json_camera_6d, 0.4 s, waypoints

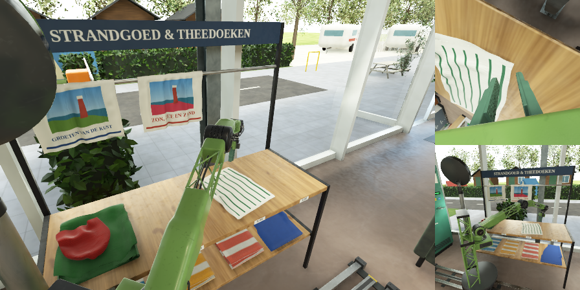R 89 109 1535, -13 98 12, 33 -7 94, 34. Base. Camera 1633, 0 -89 -46
{"arm": {"position": [0.089, 0.109, 1.535], "rotation": [-0.934, -0.161, 0.318, 0.332, -0.068, 0.941], "gripper": 0.034}, "base": [0.000, 0.000, 0.000]}

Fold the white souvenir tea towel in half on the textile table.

{"arm": {"position": [0.089, 0.080, 1.520], "rotation": [-0.935, -0.161, 0.317, 0.331, -0.066, 0.941], "gripper": 0.034}, "base": [0.000, 0.000, 0.000]}
